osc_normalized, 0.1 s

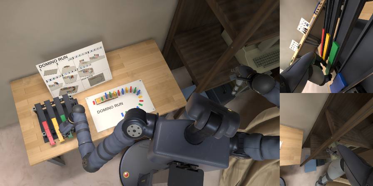R 350 -175 586, 0 0 -100, 100 0 0, 96, tips 15 -12 123, 21 106 124, 4 106 125, -13 107 122, -28 104 102. L 63 609 57, -24 -16 -96, 56 -83 0, 12, tips 15 -27 124, 15 -64 126, 6 -44 74, -10 -40 66, -22 -39 60. Base. Camera -185 245 1470, 39 -1 -92, 19 -98 9

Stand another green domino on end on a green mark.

[0.000, 0.000, 0.000, 0.000, 0.000, 0.000, -1.00, 0.000, 0.000, 0.000, 0.000, 0.000, 0.000, 0.000, 0.000, 0.000, 0.000, 0.000, 0.000, 0.000, 0.000, 0.000, 0.000, 0.000, 0.000, 0.000, 0.000, 0.000, 1.00, 0.006, -0.019, -0.007, 0.006, 0.019, -0.010, 0.000, 0.000, 0.000, 0.000, 0.000, 0.000, 0.000, 0.000, -0.007, 0.000, 0.000, 0.000]
